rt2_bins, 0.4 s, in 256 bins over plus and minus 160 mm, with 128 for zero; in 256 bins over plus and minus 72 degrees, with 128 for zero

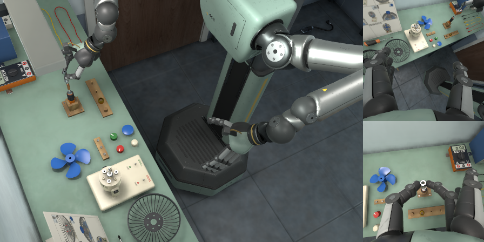R 655 -206 1032, 66 -13 -74, -15 -99 4, 9, tips 0 -15 145, 23 89 140, 0 12 146, -23 80 145. L 431 359 1201, 47 -49 -73, -57 -80 18, 126, tips 0 76 145, 23 -74 147, 0 -74 147, -23 -74 147. Base. Camera 908 705 2250, -36 -37 -86, -83 55 11

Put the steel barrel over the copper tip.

0 127 128 115 128 128 128 255 128 128 128 128 128 128 128 128 128 128 128 128 128 128 128 128 128 128 0 128 128 128 128 128 128 128 128 128 128 128 128 128 128 128
